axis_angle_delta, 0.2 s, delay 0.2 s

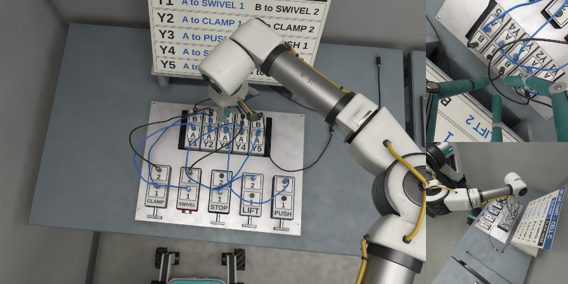R 636 -100 188, 14 -7 -99, -15 98 -9, 24, tips 0 -19 200, 16 9 200, -16 9 200. Base. Camera 310 -67 1083, 24 1 -97, 2 -100 -1

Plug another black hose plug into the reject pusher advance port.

position: -1.1 -0.8 2.5; rotation: 0.20 0.56 0.80 14.8; gripper: 2.4; thumb: 0.0 0.0 0.1; index: -0.1 0.0 0.0; middle: 0.0 0.0 0.0
base: 0.0 0.0 0.0
